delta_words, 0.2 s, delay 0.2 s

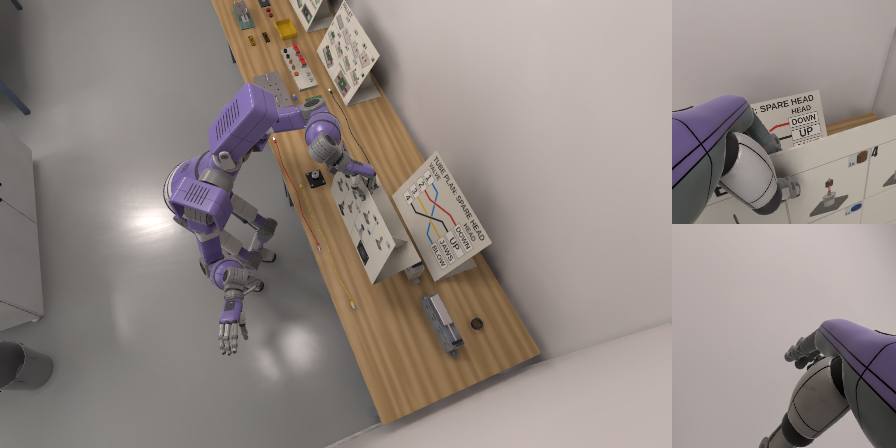R -281 1316 240, 19 48 -86, -14 -85 -51, 96, tips 15 -12 123, 21 106 124, 4 106 125, -13 107 122. L 124 1104 664, 21 86 -46, -95 7 -31, 0, tips 16 -33 123, 21 -45 124, 5 -44 121, -12 -47 122. Base. Camera 1514, 2 89 45, 100 -2 0

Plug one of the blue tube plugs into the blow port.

R right 0 tipaway 0t500500500i500500500m500500500r500500500 L left 9 up 1 away 100 ccw 1t501466484i497521488m501514489 B500500500
